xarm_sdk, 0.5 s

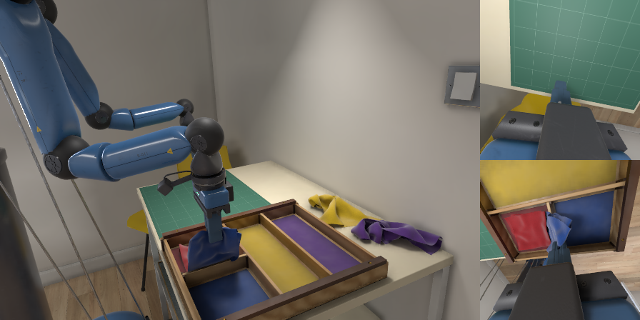R 377 -419 920, 2 8 -100, -1 -100 -8, 3. L 533 236 880, 8 -15 -99, -100 0 -8, 0. Base. Camera 195 -1021 1286, 37 88 -31, 91 -41 -7
right.set_servo_cartesian([377.2, -419.0, 919.8, -175.4, -1.2, -0.6])
right.set_gripper_position(25)
left.set_servo_cartesian([532.9, 236.1, 879.7, -175.1, -8.5, -90.8])
left.set_gripper_position(0)
base.move(0.0, 0.0, 0.0)

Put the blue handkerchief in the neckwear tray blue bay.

right.set_servo_cartesian([377.2, -446.5, 902.4, -174.1, -0.3, -0.6])
right.set_gripper_position(0)
left.set_servo_cartesian([533.0, 236.0, 879.6, -175.1, -8.5, -90.8])
base.move(0.1, 0.1, 0.0)
